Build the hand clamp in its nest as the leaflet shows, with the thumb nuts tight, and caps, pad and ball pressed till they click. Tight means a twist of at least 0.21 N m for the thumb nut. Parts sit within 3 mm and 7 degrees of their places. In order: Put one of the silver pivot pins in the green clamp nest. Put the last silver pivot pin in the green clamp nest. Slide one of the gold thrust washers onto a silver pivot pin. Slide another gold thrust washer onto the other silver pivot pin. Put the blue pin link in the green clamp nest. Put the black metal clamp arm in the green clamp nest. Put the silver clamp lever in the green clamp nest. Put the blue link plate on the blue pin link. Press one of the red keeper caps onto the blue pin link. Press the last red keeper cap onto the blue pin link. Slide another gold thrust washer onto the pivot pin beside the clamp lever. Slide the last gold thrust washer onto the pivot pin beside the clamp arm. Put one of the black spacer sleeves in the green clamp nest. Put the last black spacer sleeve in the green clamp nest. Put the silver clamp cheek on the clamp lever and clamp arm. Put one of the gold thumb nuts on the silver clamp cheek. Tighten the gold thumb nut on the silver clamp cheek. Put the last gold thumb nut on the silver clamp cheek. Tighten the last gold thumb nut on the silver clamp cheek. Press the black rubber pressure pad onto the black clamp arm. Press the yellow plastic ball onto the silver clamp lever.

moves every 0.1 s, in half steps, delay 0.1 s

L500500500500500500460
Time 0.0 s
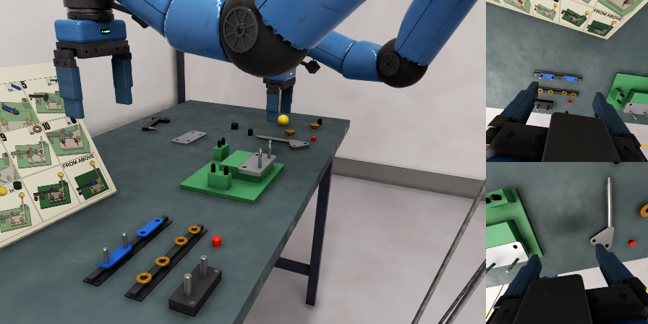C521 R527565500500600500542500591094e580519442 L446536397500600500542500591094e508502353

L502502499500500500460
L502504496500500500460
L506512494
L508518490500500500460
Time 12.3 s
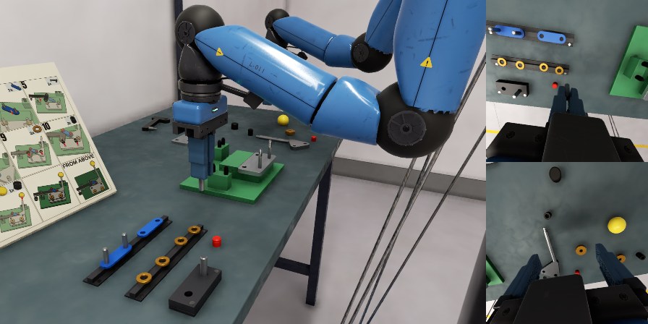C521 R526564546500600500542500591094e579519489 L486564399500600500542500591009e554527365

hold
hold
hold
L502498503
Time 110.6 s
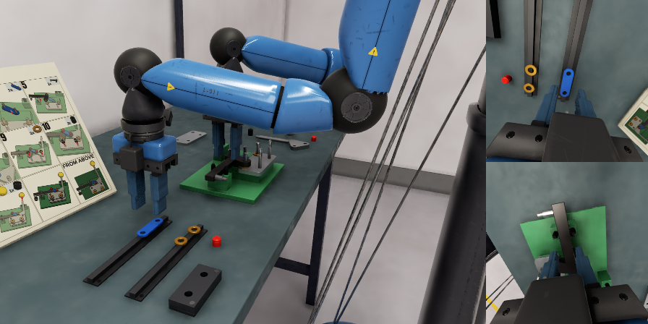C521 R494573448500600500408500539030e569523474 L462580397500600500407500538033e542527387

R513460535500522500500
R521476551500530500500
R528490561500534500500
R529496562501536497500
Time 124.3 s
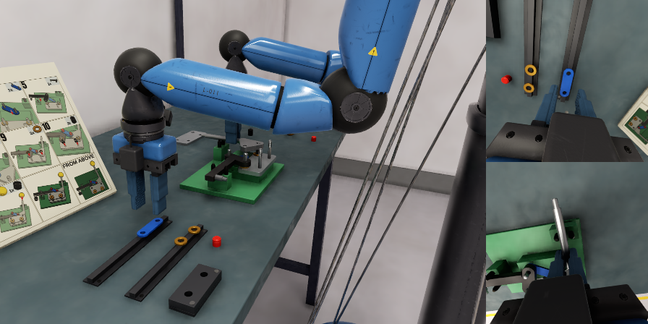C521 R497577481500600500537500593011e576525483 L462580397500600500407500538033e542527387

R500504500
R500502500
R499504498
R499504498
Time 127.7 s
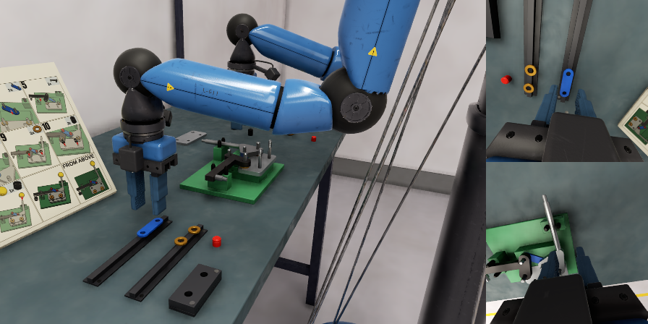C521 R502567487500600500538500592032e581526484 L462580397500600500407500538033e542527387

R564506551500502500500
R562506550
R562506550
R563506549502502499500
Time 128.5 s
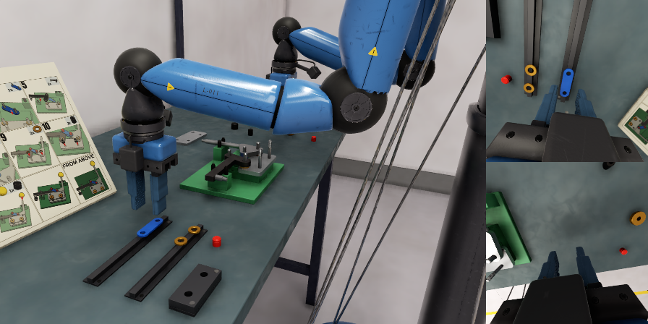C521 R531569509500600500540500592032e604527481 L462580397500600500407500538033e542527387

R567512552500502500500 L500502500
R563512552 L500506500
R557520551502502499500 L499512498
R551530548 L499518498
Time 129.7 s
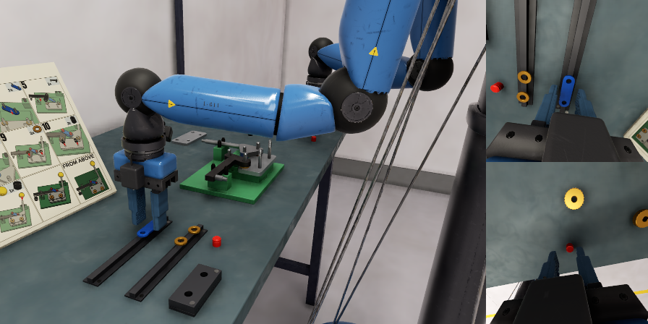C521 R558583533500600500542500591032e608526471 L462587396500600500407500538033e542527387

hold
hold
L502504499
L502508499
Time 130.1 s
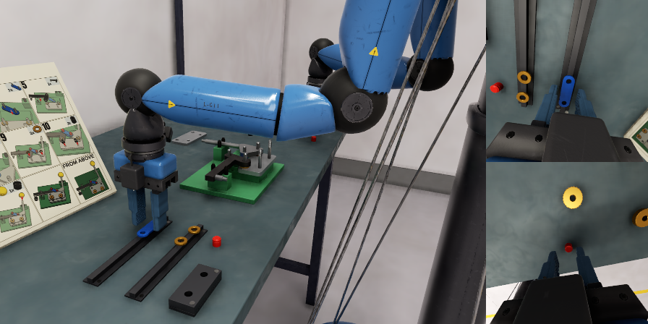C521 R558583534500600500542500591032e608526470 L462587396500600500407500538033e542527387

L503508501
L501506502
L501506502
L500506500
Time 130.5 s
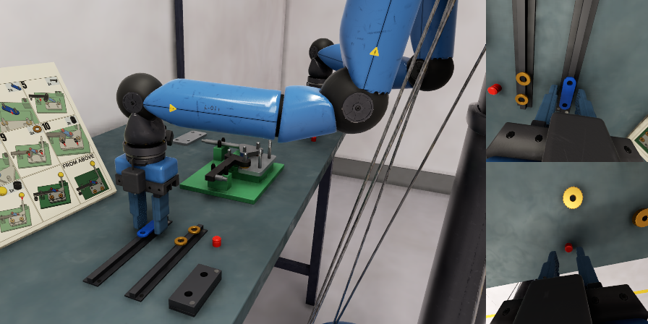C521 R558583534500600500542500591032e608526470 L463589396500600500407500538033e542527387

hold
hold
L500500500
hold
hold
hold
L500500500500500500495
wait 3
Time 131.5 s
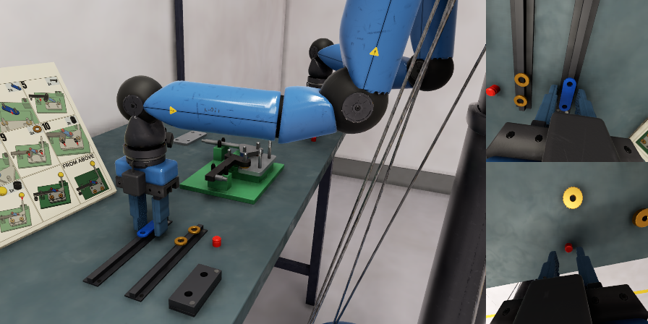C521 R558583534500600500542500591032e608526470 L463590396500600500407500538033e542527387

L500498500500500500495
hold
L500500500500500500495
hold
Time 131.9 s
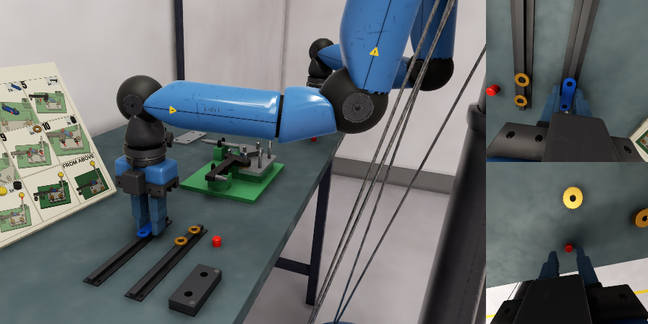C521 R558583534500600500542500591032e608526470 L463590396500600500407500538024e542527387

L500500500500500500495
hold
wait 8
L498496501
L498488501
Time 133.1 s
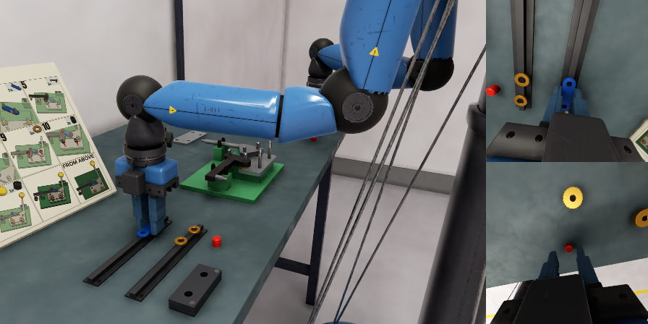C521 R558583534500600500542500591032e608526470 L463590396500600500407500538019e542527387

L500476500500502500500
L501466502500504500500
L504456507500506500500
L510450515500510500500
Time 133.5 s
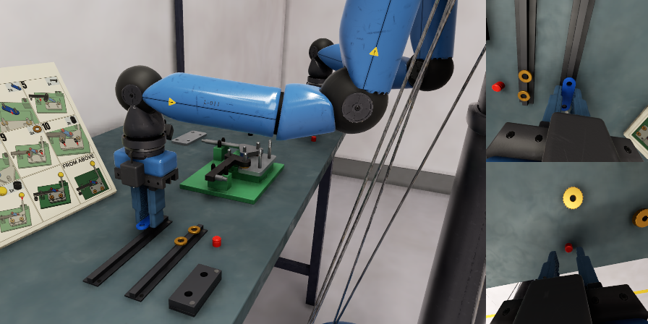C521 R558583534500600500542500591032e608526470 L462585397500600500408500539019e542527387

L521458536499516498500
L533470557499518498500
L539478567500518500500
L542480571502518499500
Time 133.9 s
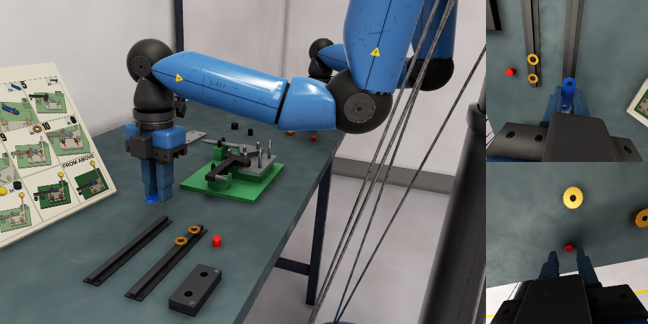C521 R558583533500600500542500591032e608526470 L467576404500600499413500549019e544527387

L544484574502518499500
L544486574502518499500
L540486572502518499500
L537486571502516499500
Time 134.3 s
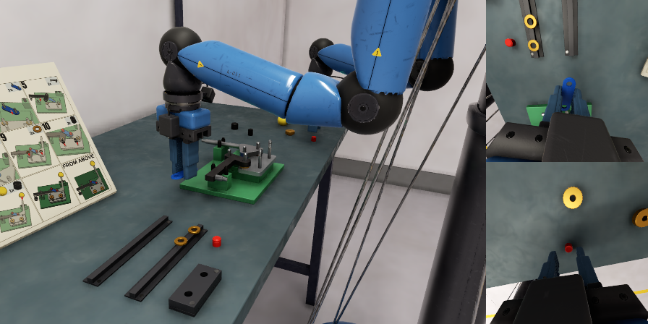C521 R558583534500600500542500591032e608526470 L476572420500600500420500560019e548527388

L538486573502518499500
L541486574500518500500
L542488575500518500500
L542492575502518499500
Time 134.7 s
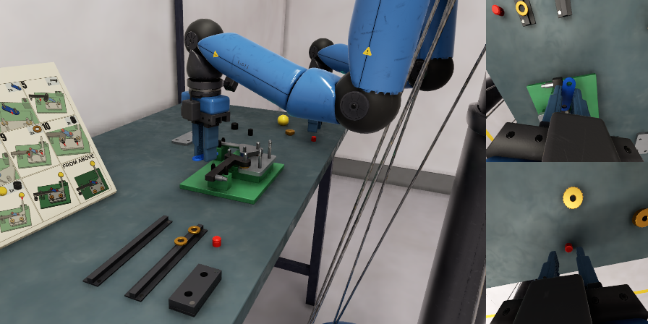C521 R558583534500600500542500591032e608526470 L485569436500600500429500571019e547527389

L540498572502518499500
L537504567502516499500
L535510561501512497500
L531512554502508499500
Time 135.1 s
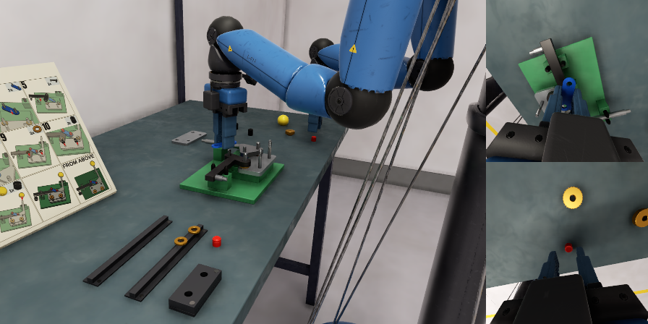C521 R558583534500600500542500591032e608526470 L493569452500600500439500579019e545527394

L524510544
L519508533
L513504523500500500500
L507502514
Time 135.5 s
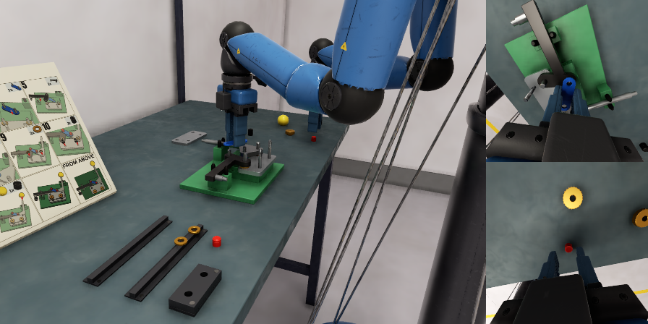C521 R558583534500600500542500591032e608526470 L499571462500600500442500581019e544526398

hold
hold
hold
L499502498
L498506497
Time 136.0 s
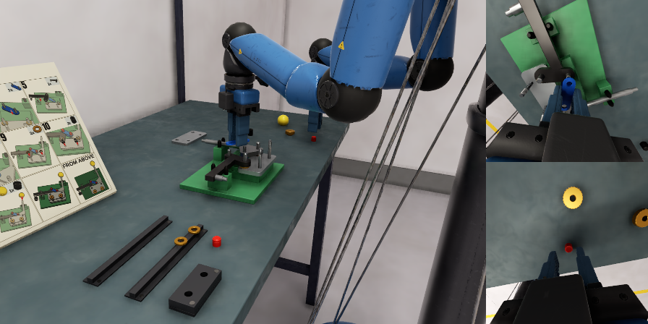C521 R558583534500600500542500591032e608526470 L500572464500600500442500582019e544526399

L497508495
L499508496
hold
hold
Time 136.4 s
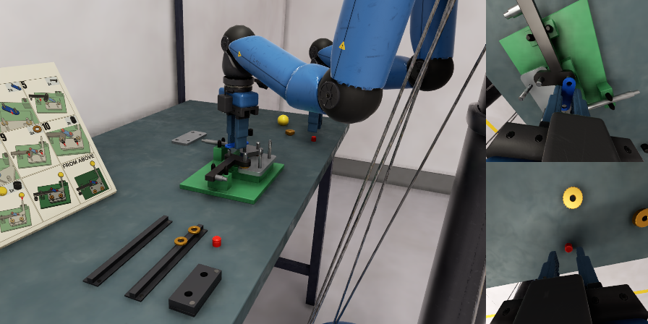C521 R558583534500600500542500591032e608526470 L499573463500600500442500582019e544526398

hold
L500500500
L498502501
L500504500
L500504500
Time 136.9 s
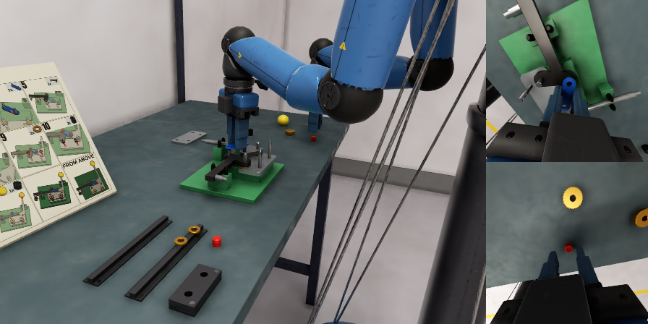C521 R558583534500600500542500591032e608526470 L499574463500600500442500582019e544526398

L500506500
L500506500
L500504500
L500506500
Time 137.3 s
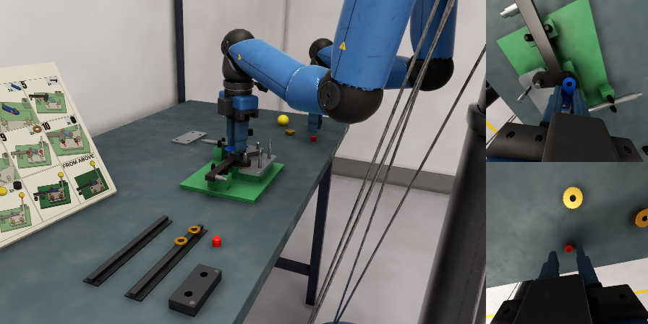C521 R558583534500600500542500591032e608526470 L499575464500600500442500582019e544526398

L500506500
L500504500
L500504500
L500504500
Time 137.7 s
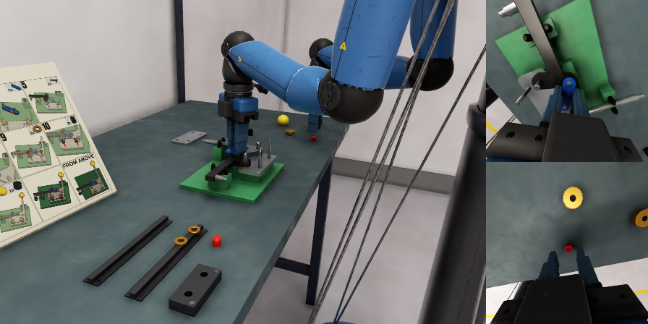C521 R558583534500600500542500591032e608526470 L499576463500600500442500582019e544526398

L500504500
L500506500
L502506499
L502506499
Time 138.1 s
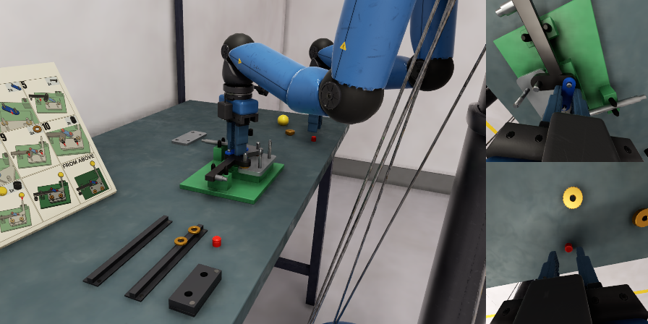C521 R558583534500600500542500591032e608526470 L499577464500600500442500582019e544526398

L500500500
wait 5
L502498499500500500514
L501496497500500500512
hold
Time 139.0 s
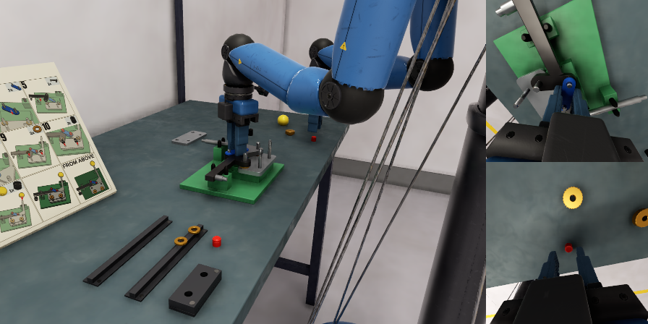C521 R558583534500600500542500591032e608526470 L500577463500600500442500582019e544526398

hold
hold
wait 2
L500494500
L500488500
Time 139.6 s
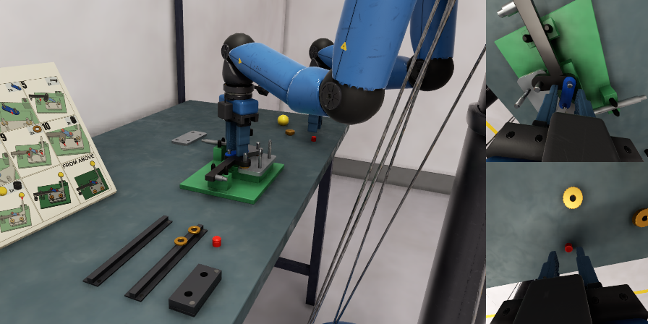C521 R558583534500600500542500591032e608526470 L500577463500600500442500582031e544526397

L498480501
L499472498500502500500
L499464491
L499460479
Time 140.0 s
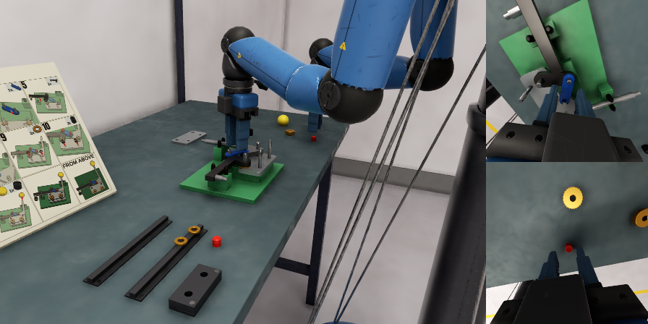C521 R558583534500600500542500591032e608526470 L499573463500600500443500582031e544526398

L496474457500502500500
L494492437
L491504427499502498500
L487506425
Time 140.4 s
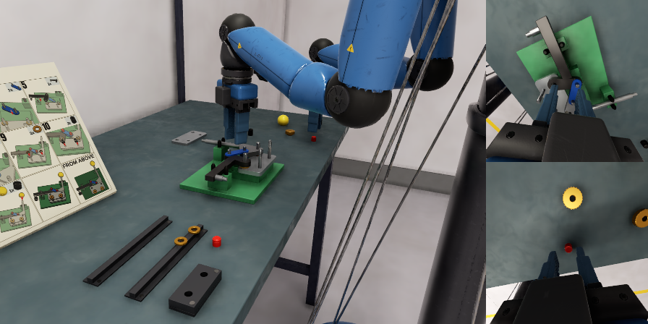C521 R558583534500600500542500591032e608526470 L498567454500600500444500583031e547527393

L487506425500502500500
L490506426498504501500
L491504424
L492504422498502501500
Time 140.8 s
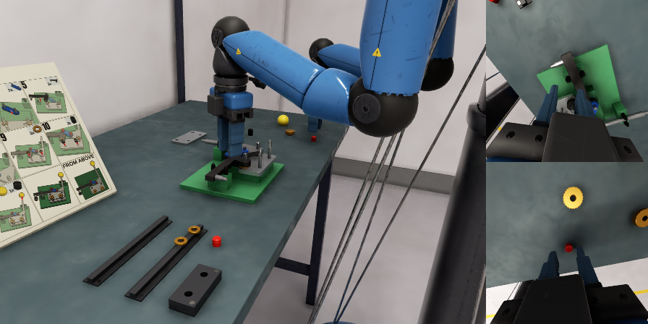C521 R558583533500600500542500591032e608526470 L496569438501600500445500584031e553528385

L495506422500502500500
L495508422500502500500
L493508423498502501500
L493510423498502501500
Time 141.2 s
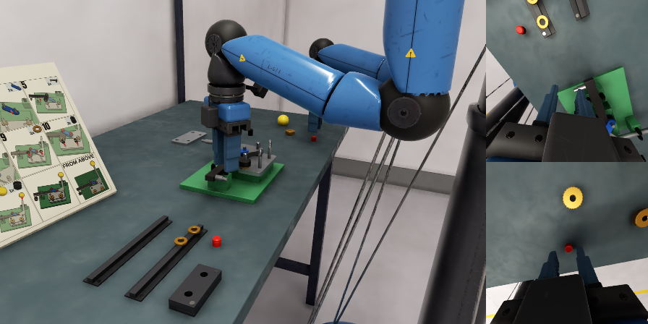C521 R558583534500600500542500591032e608526470 L495570420501600501447500585031e562527380

R501502502 L492512426498502501500
R501504502 L492518429498502501500
R501508502 L493528435498504501500
R501510502 L498540442
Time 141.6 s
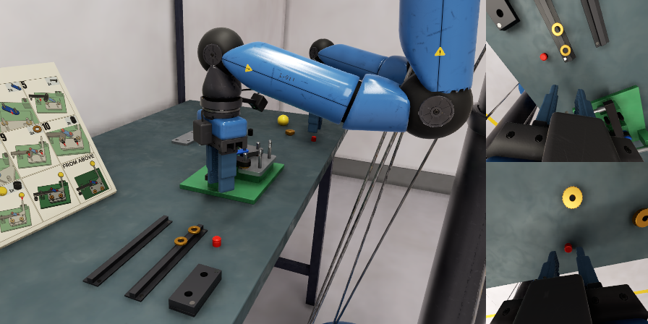C521 R559583534500600500542500591032e608526470 L493573404500600501448499585031e569526381

R501510502 L497542452
R501510502 L497540459
R501510502 L496532469500502500500
R501508502 L499524479
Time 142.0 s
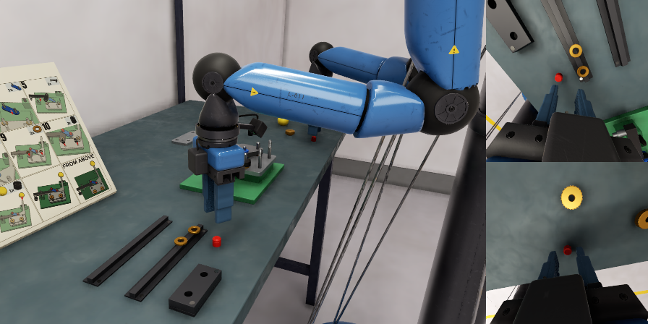C521 R559586534500600500542500591032e608526470 L492582393500600500449500586031e572525383

R502506499 L498514487
R502504499 L501508490
hold
hold
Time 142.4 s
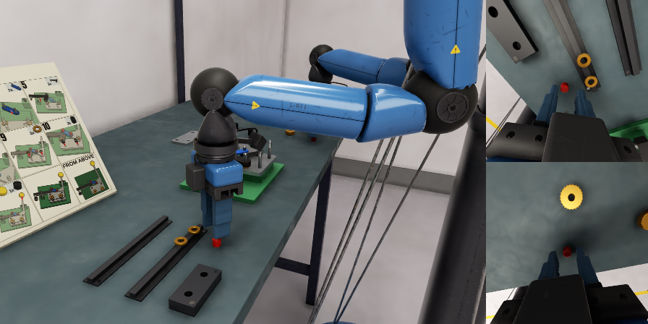C521 R559587534500600500542500591032e608526470 L492585390500600501450500587031e572525385

R500500500 L500500500
hold
R500502500
R500504500 L499506498
R500508500 L499512498
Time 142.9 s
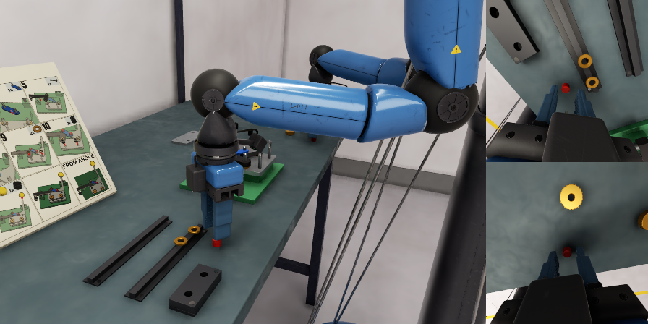C521 R559588534500600500542500591032e608526470 L492586389500600500450500587031e572525385

R500512500 L502516499
R500514500 L503518501
R500512500 L503518501
R500510500 L502514499
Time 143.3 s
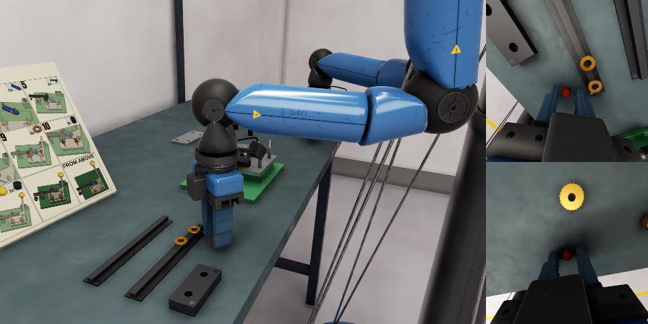C521 R559590534500600500542500591032e607526470 L492589389500600501450500587031e572525385

R500506500 L502508499
R500502500
hold
hold
R500500500500500500468 L500500500500500500469
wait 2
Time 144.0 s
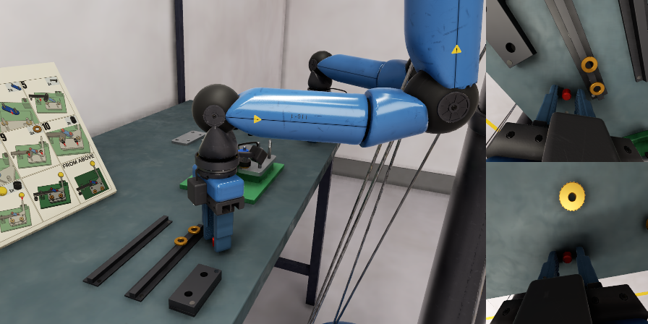C521 R559592534500600500542500591032e607526471 L493591389500600500450500587031e572525385

hold
hold
hold
hold
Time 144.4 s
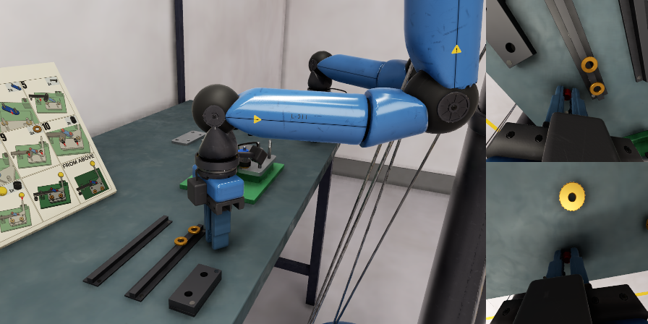C521 R559592534500600500542500591014e607526471 L493591389500600500450500587014e572525385

hold
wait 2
L500492500
L502484499
L503474498
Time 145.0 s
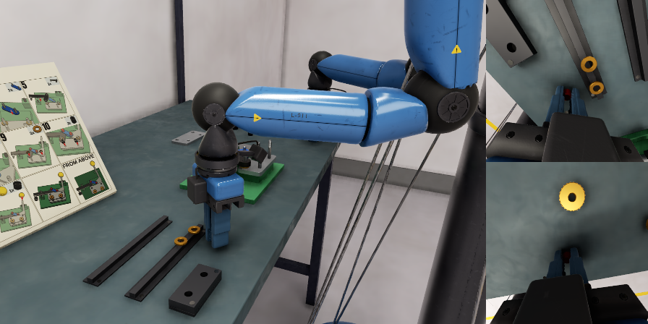C521 R559592534500600500542500591014e607526471 L493590389500600500450500587014e572525385

L503462501
L500450512
L499446527
L497456550
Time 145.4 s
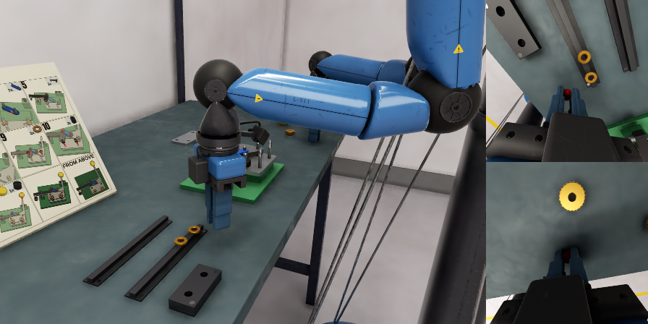C521 R559592534500600500542500591014e607526471 L493581390500600500450500587014e573525384

L498466570499500498500
L499474582
L498480588
L496484586
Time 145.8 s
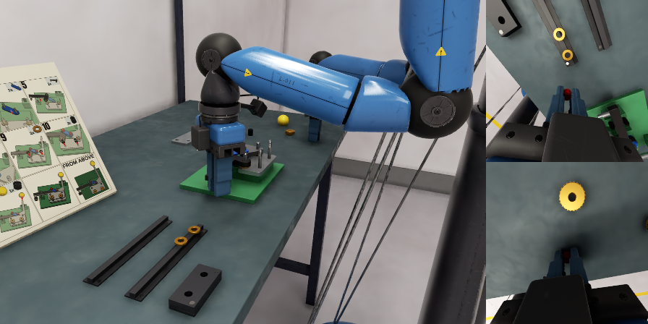C521 R559592534500600500542500591014e607526471 L492573406500600499450501587014e568526381

L498486585
L497486583
L499484582
L503484582
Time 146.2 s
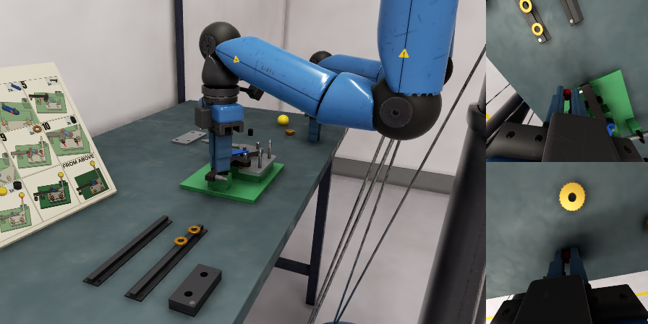C521 R559592534500600500542500591014e607526471 L492570425500600499450501587014e559527382

L506486582
L504492583
L504498583
L509506576
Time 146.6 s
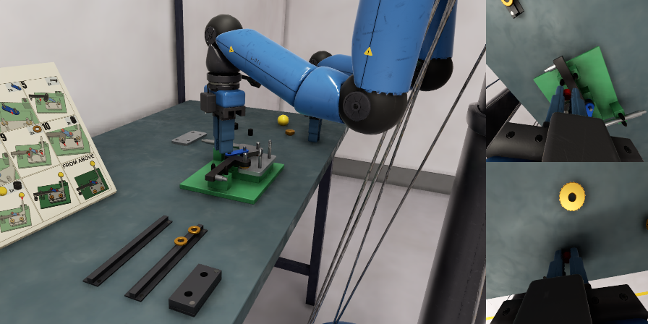C521 R559592534500600500542500591014e607526471 L493568443500600499450501587014e549528388

L512510566
L512510554
L510508544
L507506529
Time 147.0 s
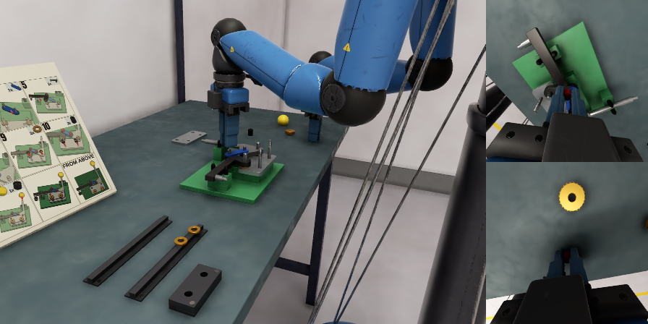C521 R559592534500600500542500591014e607526471 L495570457501600499450501587014e544527395

L504502517
L502502506
hold
hold
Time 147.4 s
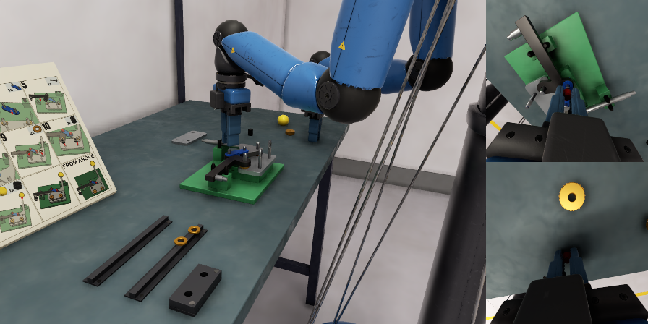C521 R559592534500600500542500591014e607526471 L496571460501600500450501587014e543526398

hold
L500502500
L498506501
L497508502
L498506504
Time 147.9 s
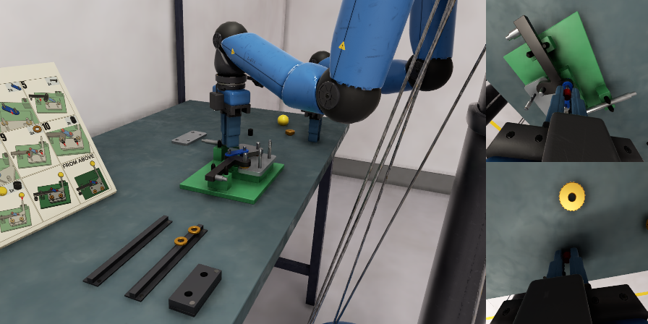C521 R559592534500600500542500591014e607526471 L495572460501600500450501587014e543526398

hold
L500500500
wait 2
L502500499
L501502497
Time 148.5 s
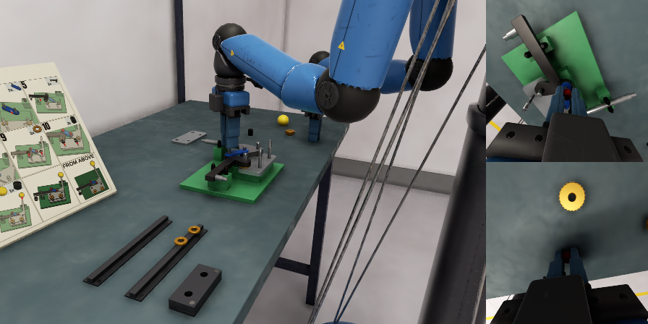C521 R559592534500600500542500591014e607526471 L495572461501600500450501587014e543526398

hold
L502500499
hold
L502500499
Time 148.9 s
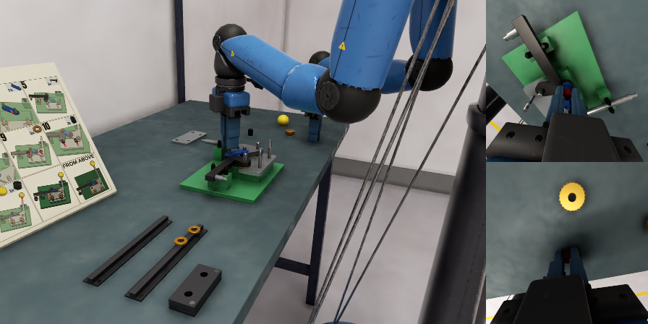C521 R559592534500600500542500591014e607526471 L495572460501600500450501587014e543526398

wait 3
L498498501
hold
L498500501
hold
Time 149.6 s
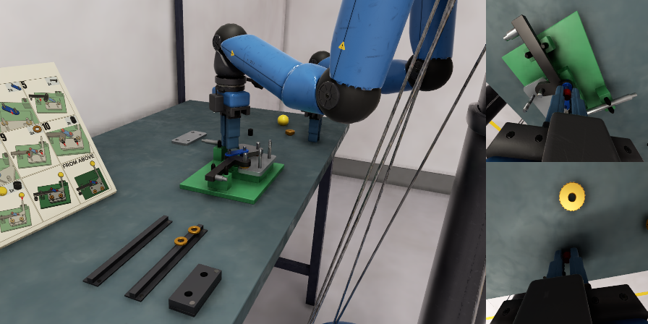C521 R559592534500600500542500591014e607526471 L495572460501600500450501587014e543526398

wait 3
L502502499
L502504499
L502504499
L502504499
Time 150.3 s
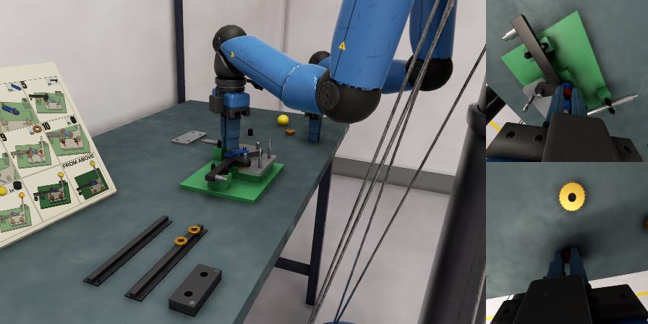C521 R559592534500600500542500591014e607526471 L495573460501600500450501587014e543526398

hold
L500502500
L500504500
hold
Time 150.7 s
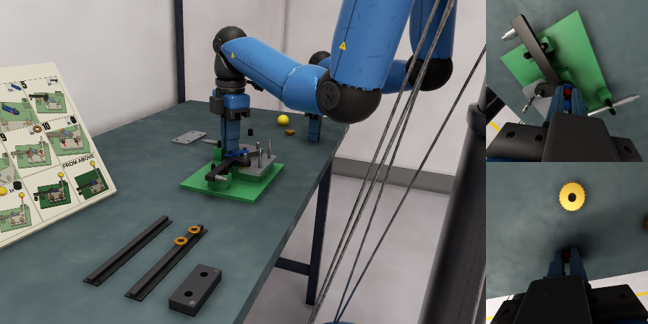C521 R559592534500600500542500591014e607526471 L495574460501600500450501587014e543526398

L500502500
hold
L500502500
L499504503
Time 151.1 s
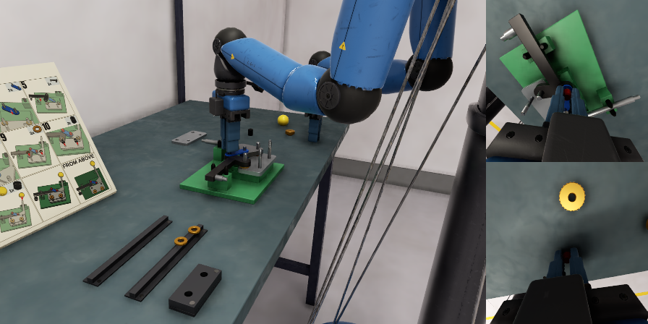C521 R559592534500600500542500591014e607526471 L495574460501600500450501587014e543526398

L501504502
L500504500
hold
L500502500
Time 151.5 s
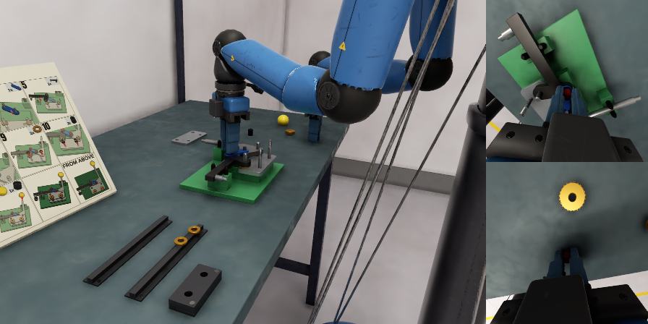C521 R559592534500600500542500591014e607526471 L495575461501600500450501587014e543526398

L500504500
L500506500
L502506499
L502508499
hold
L501510497
L500510500
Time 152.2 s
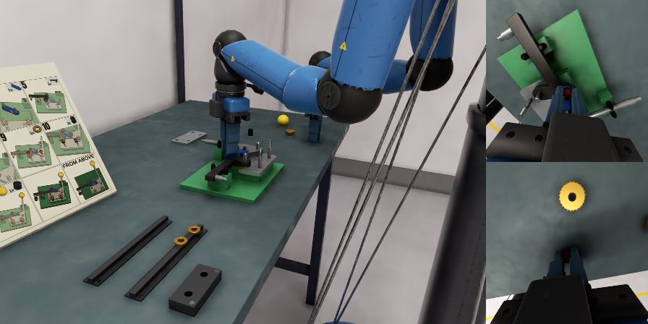C521 R559592534500600500542500591014e607526471 L495576460500600500450500587014e543526397

L500512500
hold
L502514499
L500516500
